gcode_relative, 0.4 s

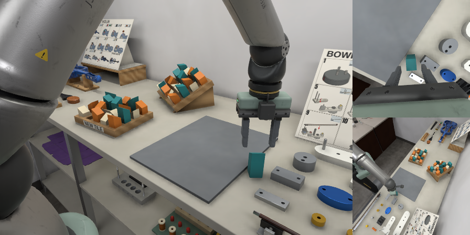R 156 -505 100, 0 0 -100, -45 -89 0, 54. Base. Camera -256 -128 406, 85 -34 -41, -38 -92 -4

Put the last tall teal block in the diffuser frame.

G91 G1 X0.7 Y-0.4 Z-11.8 A0.1 B-0.5 C-0.5 S53.9
